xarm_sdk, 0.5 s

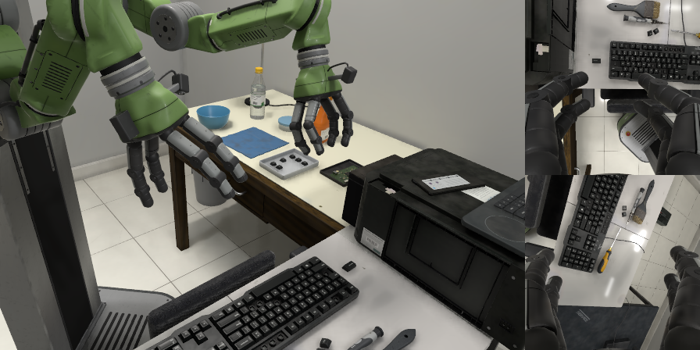R 405 -343 1086, 43 -2 -90, 85 -34 41, 126, tips 18 -74 147, 18 74 147, -18 74 147, -18 -74 147. L 611 -84 1047, 24 -29 -93, -71 -70 4, 56, tips 18 36 146, 18 -35 147, -18 -36 147, -18 36 147. Camera 531 -804 1381, -5 86 -50, 100 8 4
right.set_servo_cartesian([405.5, -343.2, 1086.1, 155.7, -7.5, 71.4])
right.set_gripper_position(850)
right.move_thumb(18.4, -73.9, 146.7)
right.move_index(18.4, 73.7, 146.7)
right.move_middle(-18.4, 73.7, 146.7)
right.move_ring(-18.4, -73.7, 146.7)
left.set_servo_cartesian([611.1, -84.0, 1047.1, 177.8, -22.0, -44.6])
left.set_gripper_position(375)
left.move_thumb(18.4, 36.1, 146.5)
left.move_index(18.4, -35.5, 146.6)
left.move_middle(-18.4, -35.6, 146.8)
left.move_ring(-18.4, 35.6, 146.7)

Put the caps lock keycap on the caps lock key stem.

right.set_servo_cartesian([407.8, -343.9, 1086.1, 155.4, -7.5, 71.4])
right.move_thumb(18.4, -73.8, 146.7)
right.move_ring(-18.4, -73.6, 146.7)
left.set_servo_cartesian([695.1, -119.6, 1064.4, 179.7, -27.2, -44.3])
left.move_thumb(18.4, 36.4, 146.5)
left.move_index(18.4, -35.8, 146.7)
left.move_middle(-18.4, -35.8, 146.7)
left.move_ring(-18.4, 35.8, 146.7)
